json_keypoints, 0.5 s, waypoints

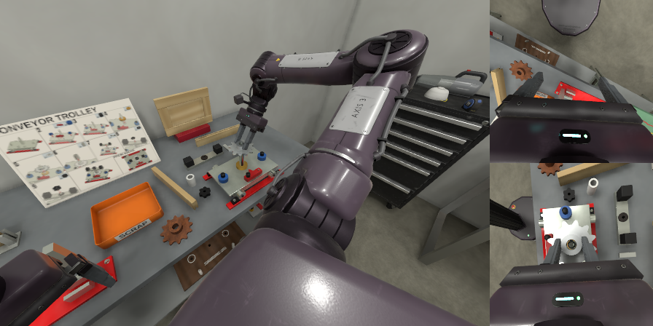R 341 -523 169, 20 46 -87, 92 -40 0, 40. L 319 29 223, 0 0 -100, 0 100 0, 110. Camera 92 -77 537, 34 -65 -68, -89 -46 0
{"right": {"points": [317.2, -578.3, 272.5, 313.7, -511.3, 168.7, 368.3, -535.1, 168.6]}, "left": {"points": [319.5, 28.3, 342.7, 319.2, 93.5, 222.8, 319.2, -36.5, 222.6]}}

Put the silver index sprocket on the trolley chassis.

{"right": {"points": [316.7, -578.2, 266.5, 331.8, -519.2, 162.6, 350.2, -527.2, 162.7]}, "left": {"points": [318.5, 28.4, 342.3, 318.4, 93.4, 222.4, 318.4, -36.6, 222.3]}}
